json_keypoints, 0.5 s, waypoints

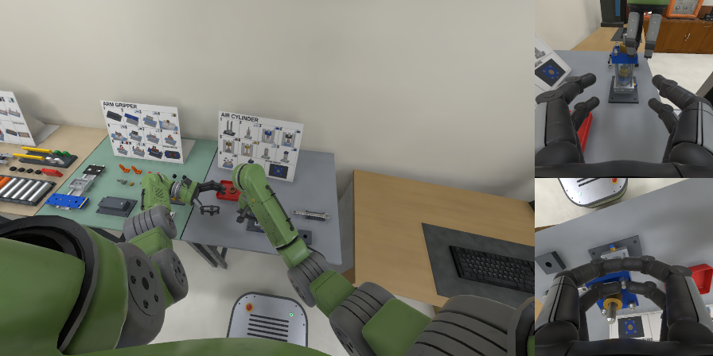R 419 111 149, 0 0 -100, 26 97 0, 0, tips 18 -5 129, 18 4 129, -18 11 131, -18 -12 131. L 461 259 160, 0 -97 -26, -100 0 0, 72, tips 18 44 147, 18 -44 147, -18 -43 147, -18 44 146. Base. Camera 106 13 846, 58 8 -81, 14 -99 0
{"right": {"points": [419.1, 110.5, 268.8, 416.3, 101.0, 148.8, 421.4, 120.3, 148.8], "thumb": [17.6, -5.4, 128.9], "index": [18.4, 4.3, 128.9], "middle": [-18.4, 11.3, 131.4], "ring": [-18.4, -12.1, 131.2]}, "left": {"points": [461.1, 374.7, 190.3, 414.9, 258.7, 159.6, 507.2, 258.6, 159.6], "thumb": [18.4, 44.0, 146.6], "index": [18.4, -44.2, 146.7], "middle": [-18.4, -43.4, 146.9], "ring": [-18.4, 44.3, 146.4]}, "base": [0.0, 0.0, 0.000]}

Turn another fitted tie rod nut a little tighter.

{"right": {"points": [427.6, 122.2, 268.8, 418.7, 116.9, 148.8, 435.9, 127.1, 148.7], "thumb": [18.1, 12.3, 114.3], "index": [18.4, -22.5, 104.0], "middle": [-18.4, -20.8, 103.2], "ring": [-18.4, 19.8, 104.0]}, "left": {"points": [461.1, 374.5, 192.4, 415.0, 258.9, 159.9, 507.7, 259.1, 159.7], "thumb": [18.4, 43.9, 146.6], "index": [18.4, -44.3, 146.7], "middle": [-18.4, -43.7, 146.9], "ring": [-18.4, 43.9, 147.2]}}
